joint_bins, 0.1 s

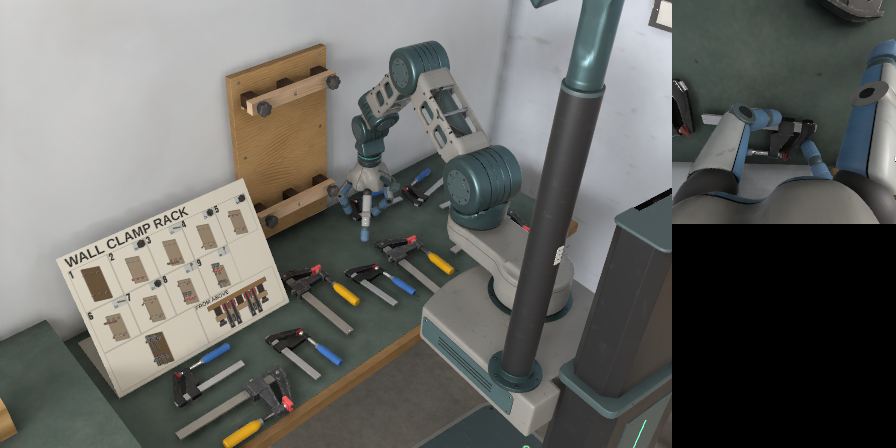R joints 2 3 51 97 3 28 -56, 643 -58 18, 5 -5 -100, 65 76 -1, 50, tips 0 -18 157, 122 0 140, 0 51 157, -118 0 143. Torso joints 557. Base. Camera -533 855 1119, 65 -45 -61, -57 -82 0

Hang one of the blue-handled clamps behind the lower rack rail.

128 128 127 128 128 128 128 56 128 128 128 128 128 128 128 128 128 128 128 128 128 128 128 128
